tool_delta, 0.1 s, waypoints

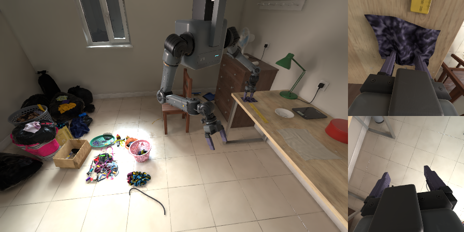R 246 624 577, 34 82 -46, -80 0 -59, 94. L 779 792 1384, 0 100 0, -100 0 1, 54. Base. Camera 1607, 0 60 80, 100 0 0

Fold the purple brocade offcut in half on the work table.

R500500500499500500500 L500500503500500500500 B500500501
